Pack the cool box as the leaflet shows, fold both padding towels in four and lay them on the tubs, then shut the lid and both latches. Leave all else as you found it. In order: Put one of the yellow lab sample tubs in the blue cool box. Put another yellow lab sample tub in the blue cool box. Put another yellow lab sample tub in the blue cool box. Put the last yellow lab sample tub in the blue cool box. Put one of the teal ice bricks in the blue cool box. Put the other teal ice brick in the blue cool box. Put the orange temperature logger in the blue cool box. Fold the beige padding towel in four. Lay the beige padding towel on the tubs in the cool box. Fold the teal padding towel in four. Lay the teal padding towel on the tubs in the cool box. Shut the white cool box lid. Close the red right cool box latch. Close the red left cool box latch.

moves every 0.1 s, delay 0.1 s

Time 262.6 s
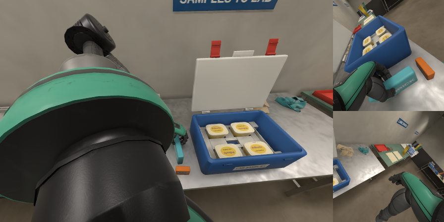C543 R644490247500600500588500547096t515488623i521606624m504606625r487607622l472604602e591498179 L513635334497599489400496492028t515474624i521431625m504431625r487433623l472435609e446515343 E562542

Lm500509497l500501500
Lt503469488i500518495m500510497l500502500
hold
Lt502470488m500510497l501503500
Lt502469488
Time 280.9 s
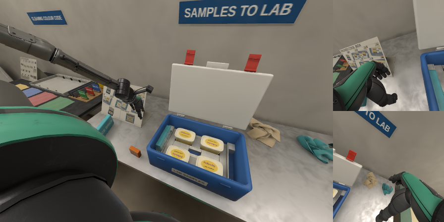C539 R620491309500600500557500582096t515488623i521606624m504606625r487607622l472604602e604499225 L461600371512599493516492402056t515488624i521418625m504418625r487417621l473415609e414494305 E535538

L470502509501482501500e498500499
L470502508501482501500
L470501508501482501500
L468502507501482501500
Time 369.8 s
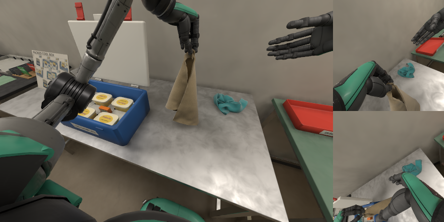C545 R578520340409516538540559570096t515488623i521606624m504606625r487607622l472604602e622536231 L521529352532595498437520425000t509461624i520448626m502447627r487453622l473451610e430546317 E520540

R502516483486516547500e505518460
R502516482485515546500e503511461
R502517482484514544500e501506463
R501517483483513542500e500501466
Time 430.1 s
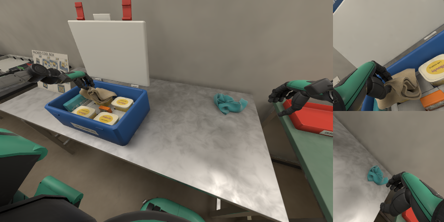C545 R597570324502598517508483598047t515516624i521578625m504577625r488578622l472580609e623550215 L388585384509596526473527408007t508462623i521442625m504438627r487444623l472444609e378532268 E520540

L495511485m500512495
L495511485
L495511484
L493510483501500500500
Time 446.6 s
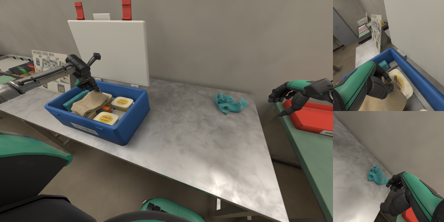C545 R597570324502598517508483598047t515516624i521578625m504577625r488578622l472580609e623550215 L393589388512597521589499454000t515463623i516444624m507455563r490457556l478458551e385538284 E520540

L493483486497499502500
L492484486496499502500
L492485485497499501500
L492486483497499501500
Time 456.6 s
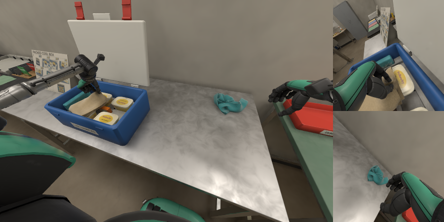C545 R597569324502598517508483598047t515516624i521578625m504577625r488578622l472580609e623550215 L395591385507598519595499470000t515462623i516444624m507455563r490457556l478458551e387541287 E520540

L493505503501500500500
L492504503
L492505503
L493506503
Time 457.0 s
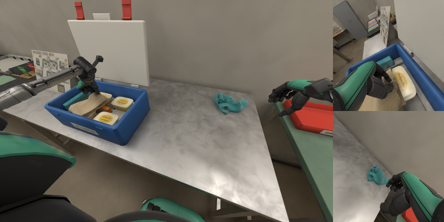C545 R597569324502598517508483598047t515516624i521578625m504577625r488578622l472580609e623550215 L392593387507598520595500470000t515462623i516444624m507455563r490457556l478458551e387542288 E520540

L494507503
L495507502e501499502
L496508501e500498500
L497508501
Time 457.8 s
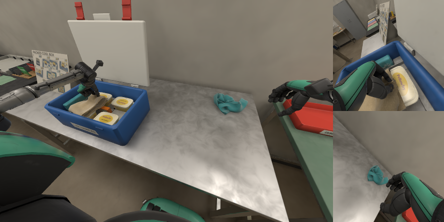C545 R597570324502598517508483598047t515516624i521578625m504577625r488578622l472580609e623550215 L389599388507598520595500470000t514462623i516444624m507455563r490457556l478458551e388543289 E520540

hold
hold
L500500500
hold
hold
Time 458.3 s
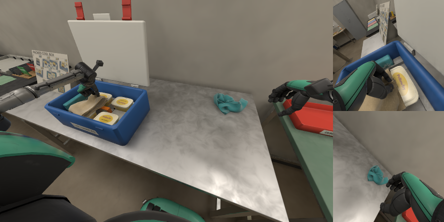C545 R597570324502598517508483598047t515516624i521578625m504577625r488578622l472580609e623550215 L389599388507598520595500470000t514462623i516444624m507455563r490457556l478458551e388543289 E520540

hold
L500500500
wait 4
L500502500t502489496i502510496m500500501r500500501
L500503500t501501499i500499499m500499503r500502503l500501501
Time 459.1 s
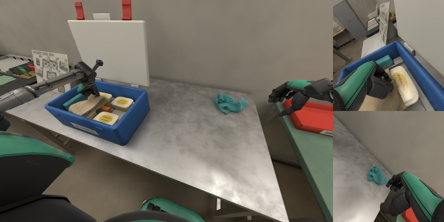C545 R597569324502598517508483598047t515516624i521578625m504577625r488578622l472580609e623550215 L389598388507598520595500470000t514462623i516444624m507455563r490457556l478458551e388543288 E520540

L500504500t501514501i499487501m500501508r500502505l501502504
Lt501518501i499483501r500502508l501502505
Lt500520502i499483502r500501507
Lt499517501i499487501m500500502
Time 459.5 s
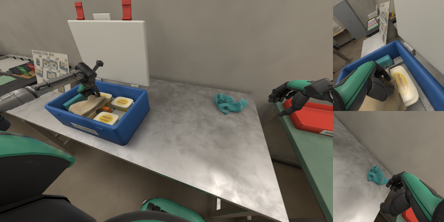C545 R597569324502598517508483598047t515516624i521578625m504577625r488578622l472580609e623550215 L389599388507598520595500470010t516470623i516434625m507456569r490459561l478460555e388543288 E520540

Lt499513500i499494500m500500504r500500502l500500502
Lt499509500i500501500r500500501
L500501500l500500502
L500500500t500495501i501504500l501501502
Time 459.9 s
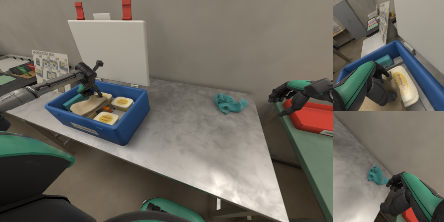C545 R597569324502598517508483598047t515516624i521578625m504577625r488578622l472580609e623550215 L389599388507598520595500470030t515484624i515422625m507456573r490460566l478460558e388543289 E520540

L499500500t500485499i501509499m500500498r500500498l501500499
L499499501t501479497i501514497m500500497r500500497l501500497
L498500501t501481496i501513497m500500497
L499500501t499507501i499494501m499500502r500500502l500500502
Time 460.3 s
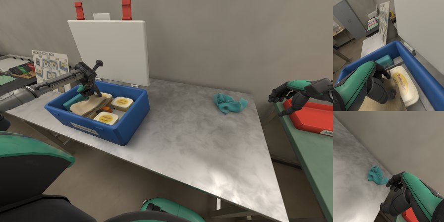C545 R597569324502598517508483598047t515516624i521578625m504577625r488578622l472580609e623550215 L389599388507598520595499470015t516474623i516432624m507456572r490460564l479460557e388543289 E520540

L499500501t499516502m499500502r500500502l500500502
Lt499519503i499488502
Lt499514501i500496500m500500501r500500501l500500501
Lt499509501i500499500
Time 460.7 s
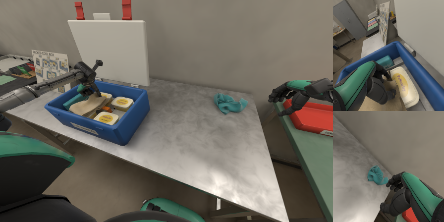C545 R597569324502598517508483598047t515516624i521578625m504577625r488578622l472580609e623550215 L388599389507598520595500470024t515480624i515427625m506456573r490460565l479460558e388543289 E520540

hold
Lt500502500
hold
L500498500t500499500
L500494500t500497500
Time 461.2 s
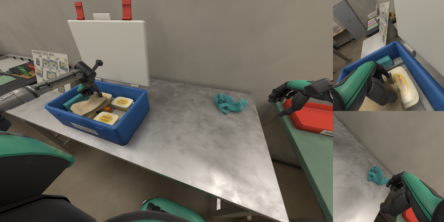C545 R597569324502598517508483598047t515516624i521578625m504577625r488578622l472580609e623550215 L389599389507598520595499470031t515487625i515425625m506456574r490460566l479461559e388543289 E520540

L500488500t500496500
L501483498t500496500
L502479496499501500500t500496500
L505477495499503500500
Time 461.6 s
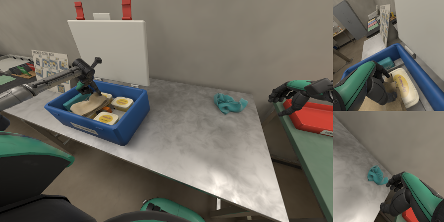C545 R597569324502598517508483598047t515516624i521578625m504577625r488578622l472580609e623550215 L389594388507598519595500470028t515484625i515425625m506456574r490460566l479461559e388542288 E520540

L507478493499504501500
L508480492499505501500
L510482491498505500500
L511483489498505500500
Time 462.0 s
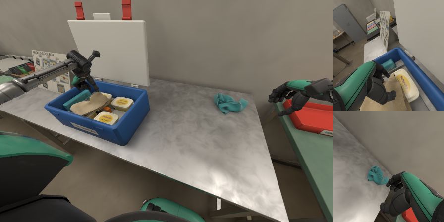C545 R597569324502598517508483598047t515516624i521578625m504577625r488578622l472580609e623550215 L391586386507598518594500465026t515481625i515425625m506456574r490460566l479461559e386539286 E520540

L511487488499505500500
L509490490499503500500
L505494493499502500500
L502497497
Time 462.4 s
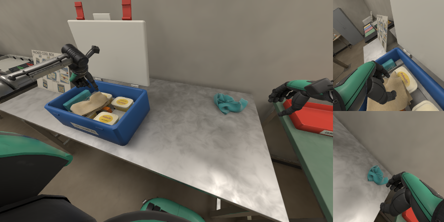C545 R597569324502598517508483598047t515516624i521578625m504577625r488578622l472580609e623550215 L396580381507598516591500459026t515481625i515425625m506456574r490460566l479461559e384536283 E520540

hold
hold
Li500499500m500500501
Lt500507501i501491502m500499509r500501504l500501501
Lt500517501i501483501m499488532r499499524l501503515
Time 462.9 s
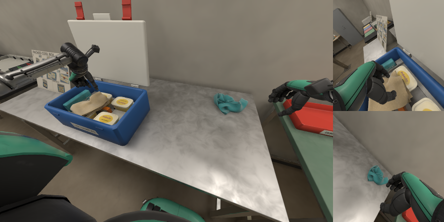C545 R597569324502598517508483598047t515516624i521578625m504577625r488578622l472580609e623550215 L396579380508599515591499458026t515481625i515425625m506456575r490460566l479461559e384536283 E520540

Lt500527499i504474499m498459547r496472550l499491538
Li504481498m498446540r496439550l494459547
Lt500515497m499455519r498440530l491438529
Lt500507498i502494498r501459506l494448507
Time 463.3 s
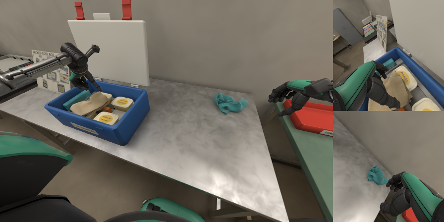C545 R597569324502598517508483598047t515516624i521578625m504577625r488578622l472580609e623550215 L396579380508599515591499458086t515507624i519399625m504413625r486422622l476440606e384536283 E520540

Lm500487500r501484498l499473495
Li501497499r500492499l501490496
hold
Ll500497498
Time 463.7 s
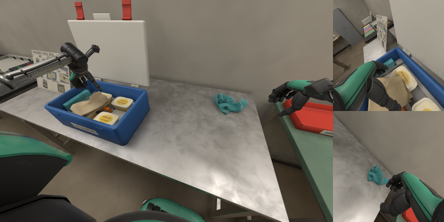C545 R597569324502598517508483598047t515516624i521578625m504577625r488578622l472580609e623550215 L396579380508599515591499458096t515512623i521394624m504395626r487394622l472399604e384536283 E520540

Ll500498499
Ll499497499
hold
Lt500492502i500506502m500502500r500502500l500501501
L498499499500503501500t500487502i500513502m500507500r500508500l500505503
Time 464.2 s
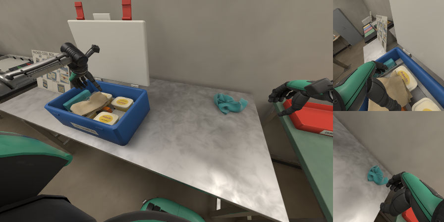C545 R597569324502598517508483598047t515516624i521578625m504577625r488578622l472580609e623550215 L396579380508599515591499458096t515512623i521394624m504394626r487393622l472396603e384536283 E520540

L496499497500507501500t500484501i500516501m500511499r500512500l501509505
L493498494499512501500t500488500m500511500r500511500
L491497492499515501500t500490500i500509500m500511500r500511500l501509504
L490498491499517502500t500489500i500511500m500512500r500511500l500508503
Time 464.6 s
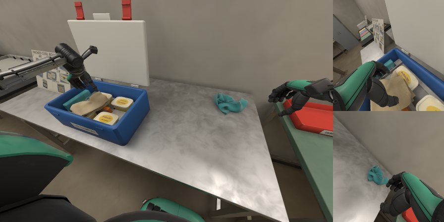C545 R597569324502598517508483598047t515516624i521578625m504577625r488578622l472580609e623550215 L394579379508599513585500448072t515495624i521411625m504406625r487406622l473405607e382534279 E520540

L490500491499517502500t500486500i500511500m500512500r500511500l500510502
L491500492498517501500t500489500i500510500m500512500r500511500l500511501
L492499492498517501500t500491500i500511500m500512500r500512500l500511500
L492499492499518501500t500491500i500511500m500512500r500512500l500510499
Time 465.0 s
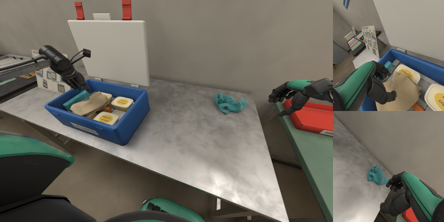C545 R597569324502598517508483598047t515516624i521578625m504577625r488578622l472580609e623550215 L390579375508599509570501428044t515481625i521424626m504421626r487419622l473418610e379528272 E520540

L492498491499518502500i500506500m500511500r500512500l500510500
L492498492499517502500t500497500i500504500m500505500r500506500l500504500
L493499492499517501500i500503500m500501500r500504500l500505500
L493500493499517501500t501494498i500505499m500501499
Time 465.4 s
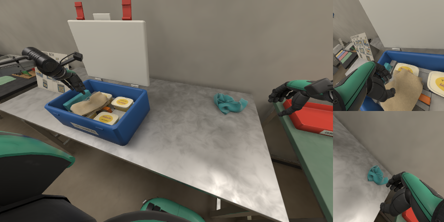C545 R597569324502598517508483598047t515516624i521578625m504577625r488578622l472580609e623550215 L387579372508600505550501413027t515474625i521432626m504432626r487432622l473428609e378523265 E520540

L492500493499517502500t500499500i500501500m500501500
L492501493499517502500t500499500m500502500e498500491
L492500493499518501500
L494500493499518501500
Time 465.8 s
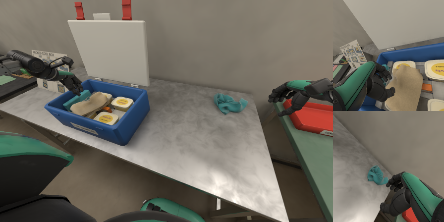C545 R597570324502598517508483598047t515516624i521578625m504577625r488578622l472580609e623550215 L384579369506600502527500404024t515473624i521434626m504433625r487433622l473431609e377521261 E520540

L493501493500517502500
L494502493500517502500
L493503493500518502500
L494505493500518501500
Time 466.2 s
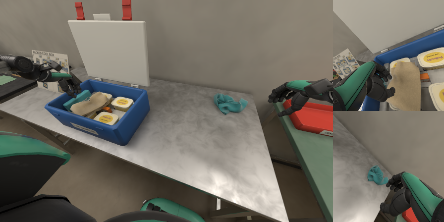C545 R597570324502598517508483598047t515516624i521578625m504577625r488578622l472580609e623550215 L381580366504600500502500400024t515473624i521434626m504433625r487433622l473431609e376522258 E520540

L494506494501517501500
L495508494500517502500
L495509494500518502500
L496509494500518502500
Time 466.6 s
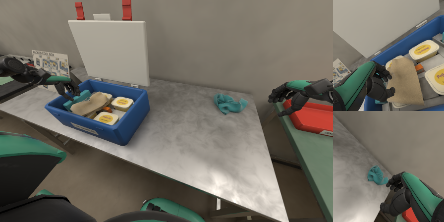C545 R597570324502598517508483598047t515516624i521578625m504577625r488578622l472580609e623550215 L379583363502600500477500403024t515473624i521434626m504434625r487433622l473431609e376523257 E520540

L496509495500517502500
L497515496500513501500
L498523497500508501500
L499524498500504500500
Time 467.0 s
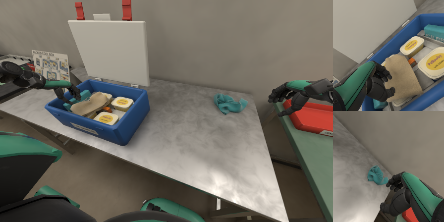C545 R597570324502598517508483598047t515516624i521578625m504577625r488578622l472580609e623550215 L377588362500600500457500410024t515473624i521434626m504434625r487433622l473431609e376526259 E520540

L500519500
L501511500500500500500
L501504500
hold
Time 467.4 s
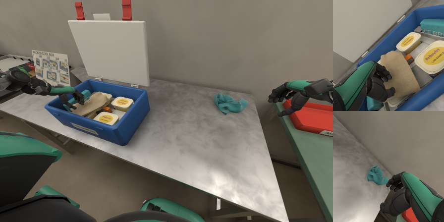C545 R597570324502598517508483598047t515516624i521578625m504577625r488578622l472580609e623550215 L378595361500600500455500411024t515473624i521434626m504434625r487433622l473431609e376527261 E520540

hold
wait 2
L500501500
L500503500
L500504500
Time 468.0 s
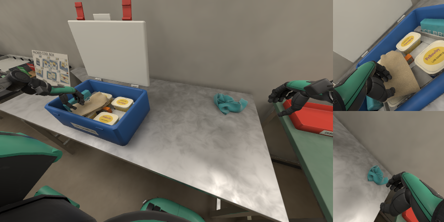C545 R597570324502598517508483598047t515516624i521578625m504577625r488578622l472580609e623550215 L378595361500600500455500410024t515473624i521434626m504434625r487433622l473431609e376527261 E520540

L500505500
L500506500
L500506500
L500506500
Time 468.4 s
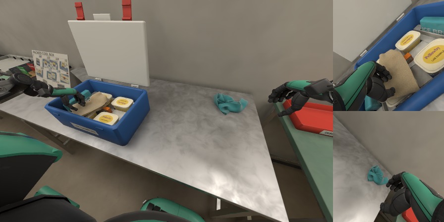C545 R597570324502598517508483598047t515516624i521578625m504577625r488578622l472580609e623550215 L378598361500600500455500410024t515473624i521434626m504434625r487433622l473431609e376528261 E520540

L500506500
L500506500
L500506500
L500507500
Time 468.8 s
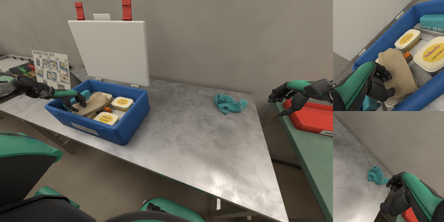C545 R597570324502598517508483598047t515516624i521578625m504577625r488578622l472580609e623550215 L377600362500600500455500410024t515473624i521434626m504434625r487433622l473431609e376528262 E520540

L500499500
hold
Li501499499
hold
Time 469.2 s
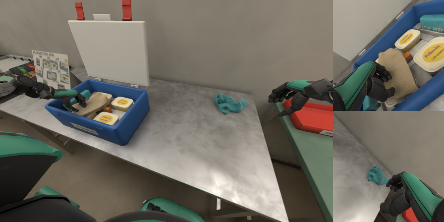C545 R597570324502598517508483598047t515516624i521578625m504577625r488578622l472580609e623550215 L377600362500600500455500410024t515473624i521434626m504434625r487433622l473431609e376528262 E520540

hold
Li500499500
L501501500
L501502501i500499501
L502502503i500499501
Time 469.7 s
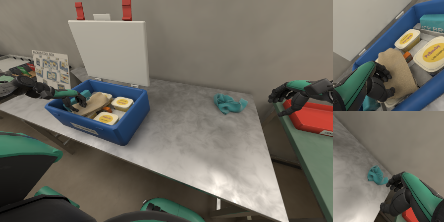C545 R597570324502598517508483598047t515516624i521578625m504577625r488578622l472580609e623550215 L378600362500600500455500410024t515473624i521434625m504434625r487433622l473431609e376528262 E520540

L503501506
L504501508t500501500
L504502509
L504502508
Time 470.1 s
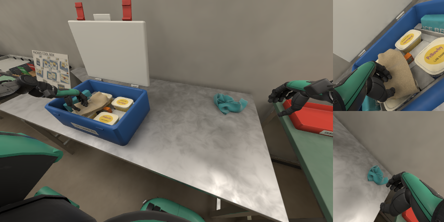C545 R597570324502598517508483598047t515516624i521578625m504577625r488578622l472580609e623550215 L379600364500600500455500411024t515473624i521434625m504434625r487433622l473431609e377529264 E520540

L504501508
L504501508m500499501
L504501509t500499500
L504501509i500498501
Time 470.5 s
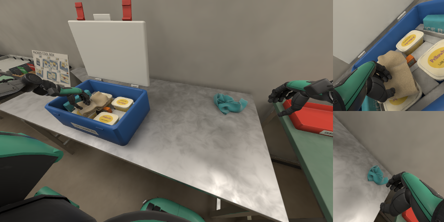C545 R597570324502598517508483598047t515516624i521578625m504577625r488578622l472580609e623550215 L380600367500600500455500410024t515473624i521434625m504434625r487433622l473431609e377530266 E520540

L504501507m500499500
L503500504m500499500
L501500502t501499500i499499500
hold
